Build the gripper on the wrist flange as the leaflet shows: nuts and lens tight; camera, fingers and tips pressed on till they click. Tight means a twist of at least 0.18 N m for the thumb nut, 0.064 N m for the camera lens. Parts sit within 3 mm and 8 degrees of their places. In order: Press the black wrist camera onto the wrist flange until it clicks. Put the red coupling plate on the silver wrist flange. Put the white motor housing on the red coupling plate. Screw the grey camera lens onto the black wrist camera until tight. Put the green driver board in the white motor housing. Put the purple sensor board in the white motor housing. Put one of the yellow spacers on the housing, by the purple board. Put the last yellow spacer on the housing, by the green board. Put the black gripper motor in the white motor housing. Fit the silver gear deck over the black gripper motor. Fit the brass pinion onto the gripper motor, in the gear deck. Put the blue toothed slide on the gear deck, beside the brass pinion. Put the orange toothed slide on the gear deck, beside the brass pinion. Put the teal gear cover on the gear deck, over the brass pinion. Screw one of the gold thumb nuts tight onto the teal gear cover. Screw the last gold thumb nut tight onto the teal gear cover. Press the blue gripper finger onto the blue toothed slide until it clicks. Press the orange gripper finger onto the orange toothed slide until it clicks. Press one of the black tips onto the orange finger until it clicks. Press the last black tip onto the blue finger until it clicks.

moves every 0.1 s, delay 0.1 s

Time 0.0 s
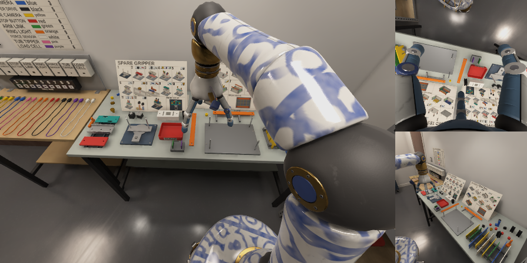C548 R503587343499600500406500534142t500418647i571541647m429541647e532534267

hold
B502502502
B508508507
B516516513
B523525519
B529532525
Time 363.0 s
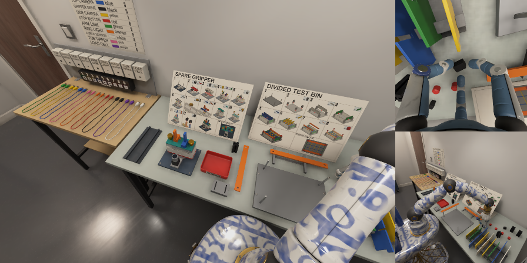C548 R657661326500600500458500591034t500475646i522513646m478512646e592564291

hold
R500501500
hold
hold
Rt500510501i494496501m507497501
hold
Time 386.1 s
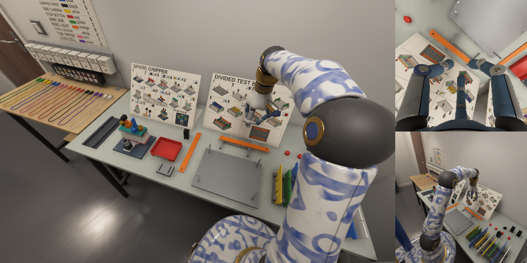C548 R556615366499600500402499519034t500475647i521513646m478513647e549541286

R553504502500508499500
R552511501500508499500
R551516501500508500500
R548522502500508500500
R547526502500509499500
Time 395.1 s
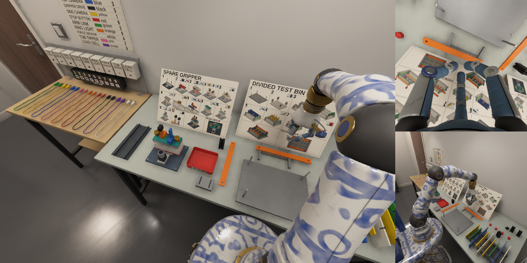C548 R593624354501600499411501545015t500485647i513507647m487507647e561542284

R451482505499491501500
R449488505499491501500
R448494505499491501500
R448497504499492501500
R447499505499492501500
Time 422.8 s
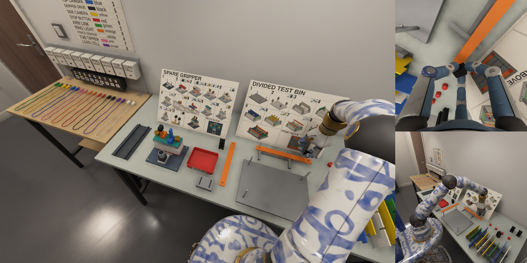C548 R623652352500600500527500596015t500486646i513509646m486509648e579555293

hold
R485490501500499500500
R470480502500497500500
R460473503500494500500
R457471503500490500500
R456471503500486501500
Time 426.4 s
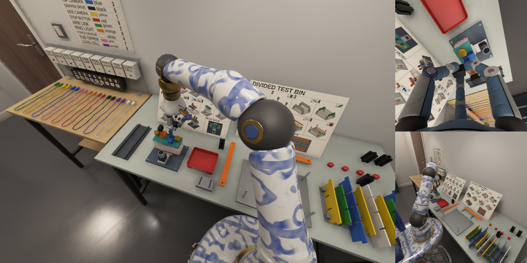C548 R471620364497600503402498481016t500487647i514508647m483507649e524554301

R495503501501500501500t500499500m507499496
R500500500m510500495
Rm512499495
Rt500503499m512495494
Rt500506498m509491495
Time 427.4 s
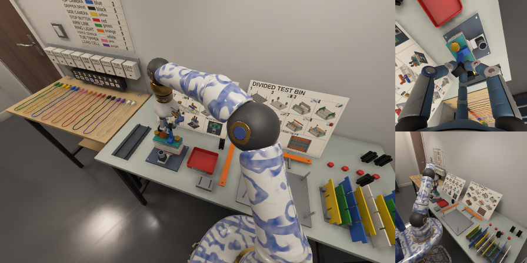C548 R467621365496600504402497481014t500483648i514508647m493509645e524555301

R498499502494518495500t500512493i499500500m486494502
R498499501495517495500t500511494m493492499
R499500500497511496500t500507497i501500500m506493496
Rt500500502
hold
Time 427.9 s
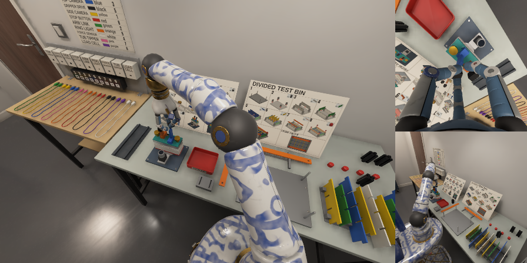C548 R467620365504600495400505509016t500494642i513508646m474504649e516562305

Rt500487506
Rt500483506
Rt500483505
Rt500493501m504497498
Rt500505497m502497498
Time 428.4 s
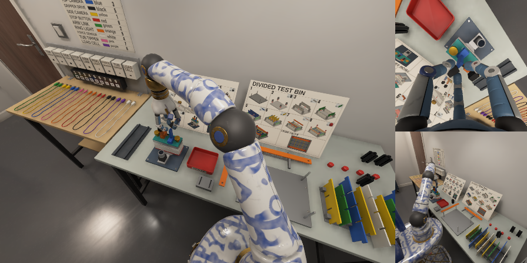C548 R467621365504600495401505509023t500475651i513508647m482501646e516562306

Rt500511496m501498499
Rt500511497
hold
hold
hold
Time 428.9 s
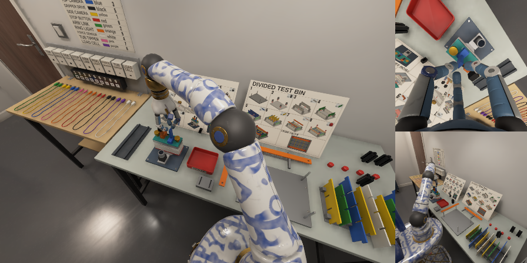C548 R467621365504600495401505509015t500485647i513508647m484498645e516562306

hold
hold
R510496505500498500500t500496500i502501500m500511502
R520496511500494501500t500492500i506503500m497512502
R529510515500484502500i505503500
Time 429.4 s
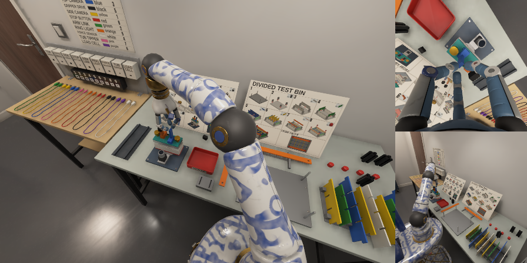C548 R469620366505600495400505508015t500485647i514508646m484501645e517562306

R533527518500474502500
R535535519500468502500
R535537519500466502500
R534537518501466502500m500501500
R534538518501466502500
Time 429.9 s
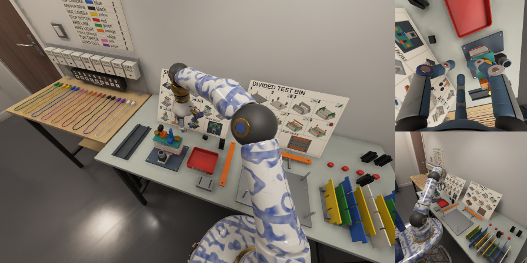C548 R486633375502600496408501461028t500478647i519511647m481510647e529562310

R534538518501467502500
R533538518502470501500
R527535514502480501500
R520530510501490500500
R511518505
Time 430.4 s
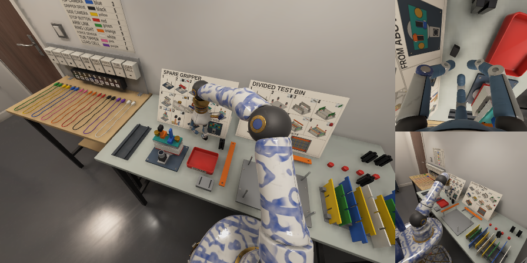C548 R503654384500600499441499419028t500478647i519511647m481511647e541569316

hold
R500499500
hold
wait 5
R499500500
hold
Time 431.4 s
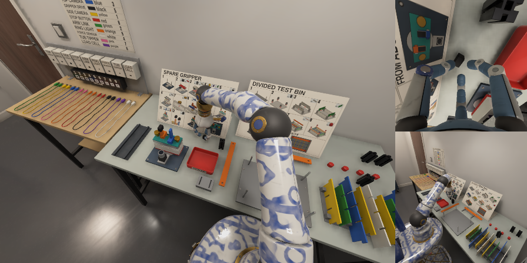C548 R506659386500600500444500417028t500478647i519511647m481511647e543571318

hold
hold
Rt500487500i494496501m506496501
hold
Rt500489500i494496501m506496501
Ri492496499m508495499
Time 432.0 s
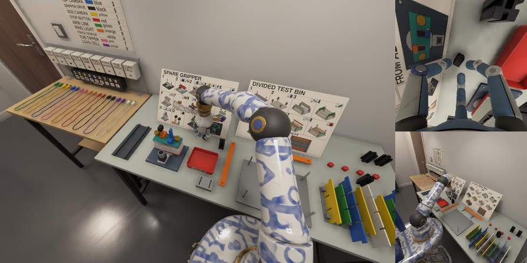C548 R505659386500600500444500417029t500468647i515509648m485509648e542572318

Ri493496499
hold
hold
hold
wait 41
R500507497500502501500
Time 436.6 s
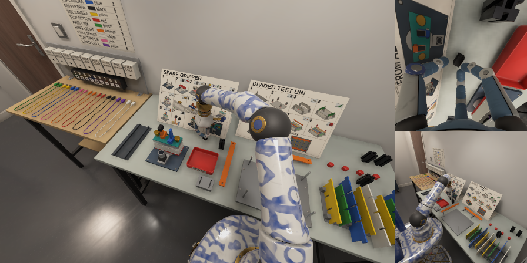C548 R505659386500600500444500417019t500464647i507504647m492504647e542572318

R499513494500503501500
R499514495500502500500
R500511498
R501506501
R501502502
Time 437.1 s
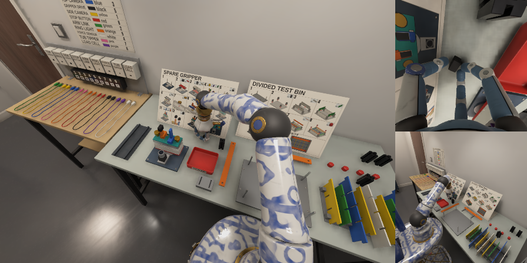C548 R505664384500600500441500419019t500464647i507504647m492504647e543572318

R501500501
hold
hold
hold
Rt500513500
hold
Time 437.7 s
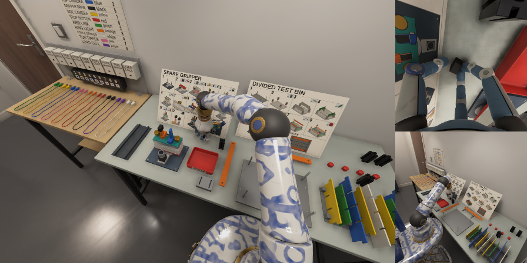C548 R506665385500600500441500419019t500465647i507504647m492504647e543573319

hold
Rt500505499
Rt500506498i499499499m502499499
Rt500508497m502499498
Rt500509497i499498498m503498498
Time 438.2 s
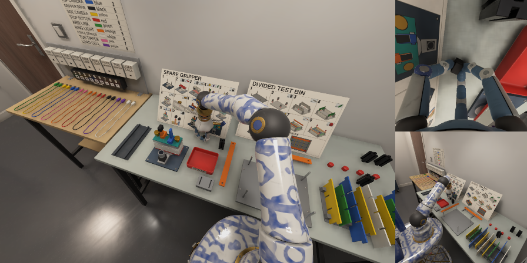C548 R506665385500600500441500419012t500476647i507505647m493505647e543573319

Rt500509496i499496497m503497497
Ri498495497m503495497
Ri497493497m503493497
hold
hold
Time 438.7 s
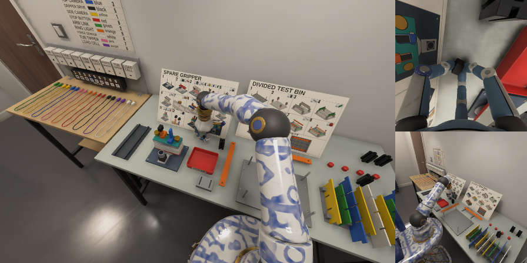C548 R506665385500600500441500419011t500478646i508505646m493505646e543573319

R500494500
R500487500
R500479500
R500475500
R500483500
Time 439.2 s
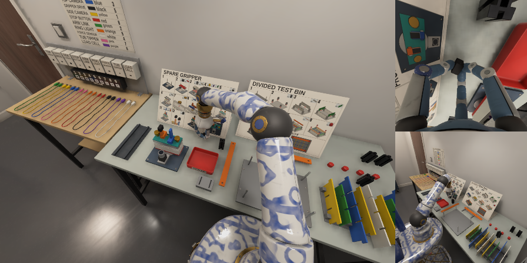C548 R505658385500600500441500419011t500477646i507505646m493505646e543571317

R500494500
R500499500
hold
R499498499500501500500
R493487497500504500500
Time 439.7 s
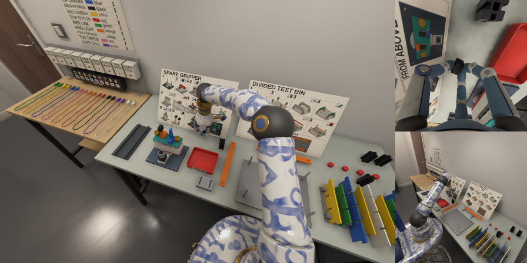C548 R505655385500600500441500419011t500477646i507505646m493505646e543569316

R487475494500508500500
R482466491501518501500
R479462490501527501500
R478460490500532501500
R478460490500534502500
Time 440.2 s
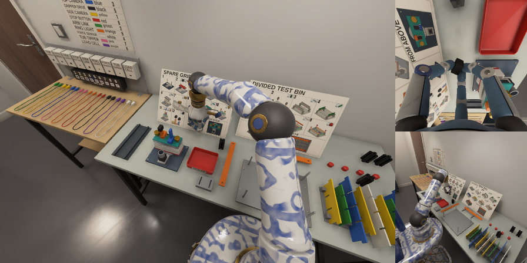C548 R497639381499600501419500442011t500477646i508505646m493505646e538563312

R478462489500534502500
R476463488500534502500
R471468487499534502500
R467474485499534502500
R463484483499532502500
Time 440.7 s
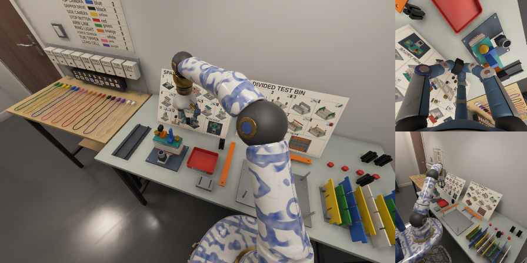C548 R483620375497600501400497503011t500477646i507505646m493505646e529557305

R461494482499527502500
R465504484500517501500
R474510488500508500500
R486508494
hold
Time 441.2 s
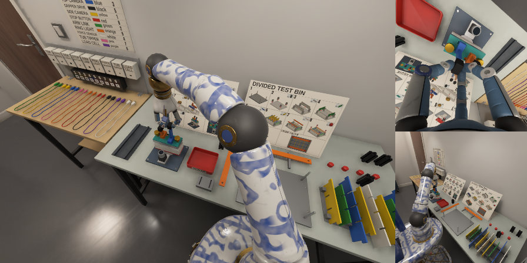C548 R465620367497600502407496537011t500477646i508505646m493505646e519557302

R500499500500500501500
R501499499
hold
hold
hold
R501502501499499500500
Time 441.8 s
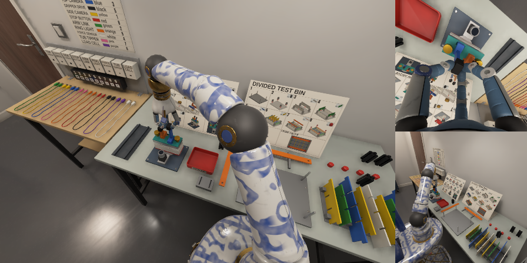C548 R465620366496600502407495537011t500477646i508505646m493505646e519557302

R502504501498498500500
R502505501498499500500
R501504500
R501505500
R501505500
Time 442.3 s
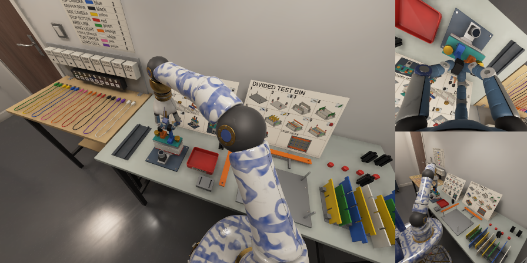C548 R466622367496600499407496536011t500477646i508505646m493505646e519558303

R500503500
R500501500
hold
hold
R500501500
R500503500
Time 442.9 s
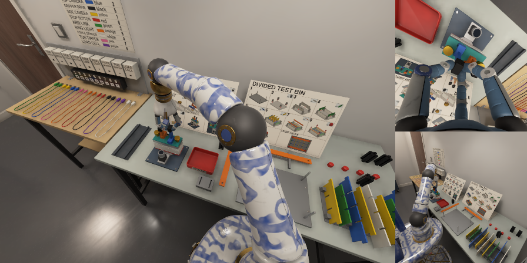C548 R466624367496600499407496536011t500477646i507505646m493505646e519558303

R500504500
R500504500
hold
R500502500
hold
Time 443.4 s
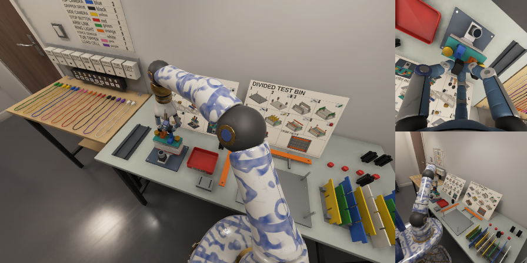C548 R466625367496600499407496536011t500477646i507505646m493505646e519558303

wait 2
Rt500500501i500499500m500499500
R500499500t500501500i499500500m501500500
R500494500500500499500t500499500i501500500m499500500
R501490499500500498500t500499499i502501500m498501500
R504486498501500497500t500498499i502501499
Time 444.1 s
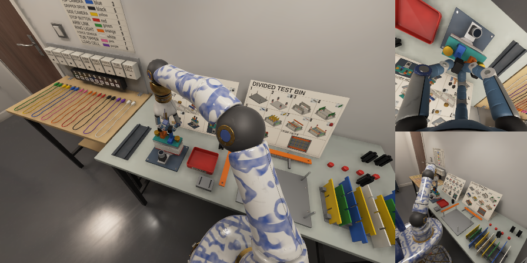C548 R466624367497600499407497536014t500475647i508506646m493506646e519559303

R507486497501500497500t500498500i503501500m497501500
R505491498t500492500i512506500m488506500
R502496499t500491500i515508501m483508500
Rt500494500i513507500m486507500
Rt500499500
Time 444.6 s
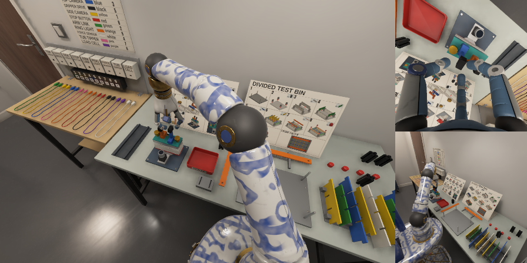C548 R468619366500600500407500536038t500467646i520512646m480512646e519557302

Rt500503500i497498500m503498500
Rt500505500i497498500m504498500
R500500500t500505500i496498500m504498500
Rt500505500i496498500m504498500
Rt500505500i496498500m504498500
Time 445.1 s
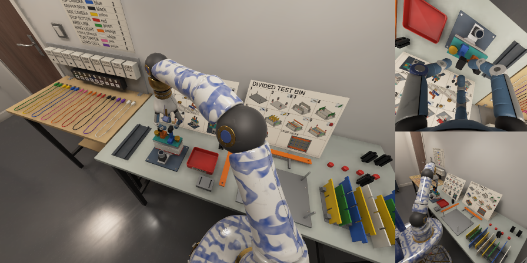C548 R468619366500600500407500536035t500471647i521512646m480512646e519557302

Rt500505500i496498500m504498500
Rt500505500i496498500m504497500
Rt500505500i496498500m504497500
Rt500505500i496498500m504497500
Rt500505500i496497500m504498500
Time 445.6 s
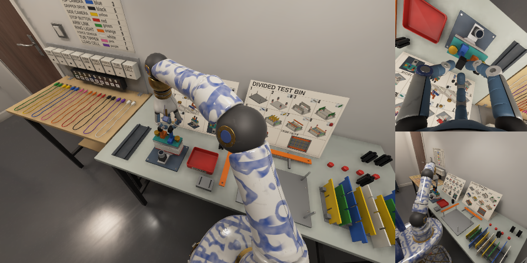C548 R468619366500600500407500536021t500479647i515509646m485508647e519557302

Rt500505500i496497500m504498500
Rt500505500i496497500m504498500
Rt500505500i496498500m504498500
Rt500505500i496498500m504497500
Rt500505500i495498500m505497500
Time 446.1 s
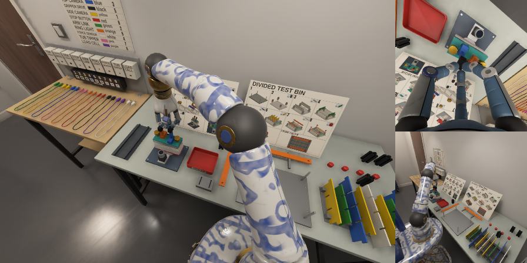C548 R468619366500600500407500536005t500488647i509505647m492505647e519557302

Rt500505500i495497500m505497500
Rt500505500
Ri498499499m502499499
Rt500508496i489494493m511494493
Rt500516491i479488485m521488485
Rt500523485i470483475m530483475
